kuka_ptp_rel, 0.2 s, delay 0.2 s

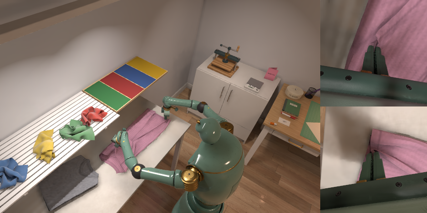R joints 89 36 -77 67 112 -108 -153, 633 -283 808, 0 0 -100, -61 79 0, 2. L joints 90 27 -74 61 88 -82 -19, 734 221 839, 41 -6 -91, -89 -25 -38, 2. Torso joints 214. Base. Camera -63 903 2302, 39 -60 -70, -79 -60 8

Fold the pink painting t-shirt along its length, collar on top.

R: GRIP(0.0)
L: PTP_REL {A1 0.02, A2 0.18, A3 -0.01, A4 0.34, A5 0.06, A6 -0.12, A7 0.19}
L: GRIP(0.0)
